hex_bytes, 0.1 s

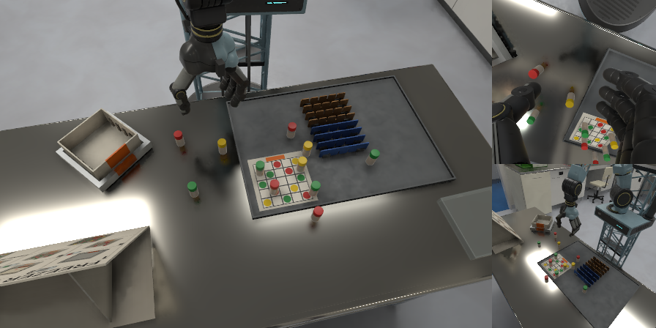R -87 590 531, -7 100 -3, 88 7 48, 90, tips 0 -63 176, 30 52 178, 0 50 178, -30 50 178. Camera 1583, 0 86 51, 100 0 0

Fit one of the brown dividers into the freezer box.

78295E7EE8057DC68088B8008218008007DC8008007D08008007D3800
